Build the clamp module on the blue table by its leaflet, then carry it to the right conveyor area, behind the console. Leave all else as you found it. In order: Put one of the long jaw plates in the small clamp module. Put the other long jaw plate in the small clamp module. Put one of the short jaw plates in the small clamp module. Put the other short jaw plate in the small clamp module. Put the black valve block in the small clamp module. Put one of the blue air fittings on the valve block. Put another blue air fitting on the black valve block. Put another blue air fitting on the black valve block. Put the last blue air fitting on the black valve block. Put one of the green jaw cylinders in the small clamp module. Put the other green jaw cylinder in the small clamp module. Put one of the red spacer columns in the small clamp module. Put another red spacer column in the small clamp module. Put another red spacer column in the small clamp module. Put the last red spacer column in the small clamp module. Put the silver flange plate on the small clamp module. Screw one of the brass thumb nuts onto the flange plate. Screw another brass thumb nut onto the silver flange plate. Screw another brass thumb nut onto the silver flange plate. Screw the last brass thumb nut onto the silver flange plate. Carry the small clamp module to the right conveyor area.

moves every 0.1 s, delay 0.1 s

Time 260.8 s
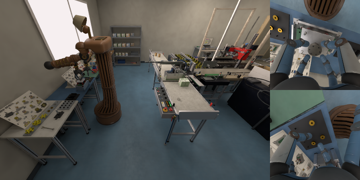C536 R247753740493600499527501404037t500472679i646500658m500528678r354500658e287640826 L242724662497600502586504450066t500542679i543500679m500456679r456500679e218623563

R510525475499514503500 L502498448499526500500m500502499r502500499e516469459
R508519482499509502500 L502503443499529500500e521469456
R506513489500505502500 L502505442499529499500e524467458
R503507495500503501500 L503505443498528499500r501500500e524465463
L503504444498529500500e525461466
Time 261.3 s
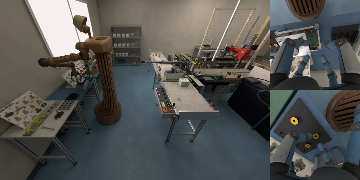C536 R251764730489599499507500400037t500472679i646500658m500528678r354500658e292656821 L242724633498600502550503414066t500542679i543500679m500457679r457500679e229604539

L502503443499529500500e528459470
L503504443499529499500e528460474
L503504443499529499500e526459481
L502504443499529500500e523459489
L502504443499529500500
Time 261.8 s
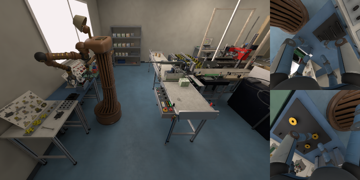C536 R251764730489599499507500400037t500472679i646500658m500528678r354500658e292656821 L243727601499600501496501400066t500542679i543500679m500457679r457500679e245581525

L503504444499528499500
L503503447499526499500e527481485
L502503453499524500500e535496474
L502503460499520500500e532501476
L502502470499515500500e523501484
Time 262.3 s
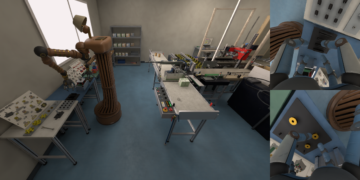C536 R251764730489599499507500400037t500472679i646500658m500528678r354500658e292656821 L244729573500600501448501415066t500542679i543500679m500457679r457500679e262572515

L501501485499508500500e510501493
hold
hold
hold
hold
